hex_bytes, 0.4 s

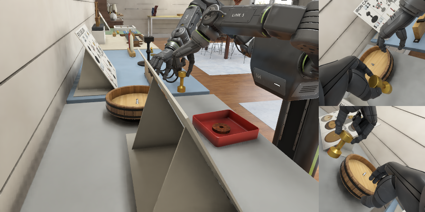R 8 258 868, -22 94 -27, -58 -34 -74, 40, tips 13 13 105, 18 65 105, 4 65 105, -10 65 102, -23 68 92. L 79 215 763, 0 100 0, 99 0 -12, 15, tips 13 -18 104, 12 -55 105, 5 -38 53, -8 -35 47, -18 -35 43. Base. Camera 366, 0 41 91, 100 -1 0

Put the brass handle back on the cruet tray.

80080080080080080080C8008008008008008008008008008008008008008008007CE6188087EC803634FEC800800800800800800800800800800800800800800800800800800
